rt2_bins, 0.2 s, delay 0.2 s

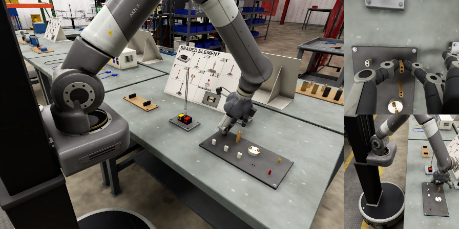R 570 -150 47, 4 26 -96, 99 8 7, 4, tips 0 -16 175, 30 97 176, 0 11 178, -30 94 176. Camera -52 -535 504, 56 66 -50, 77 -64 2

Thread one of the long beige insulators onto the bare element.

0 126 131 150 128 128 128 255 128 128 128 128 128 128 128 128 128 128 128 128
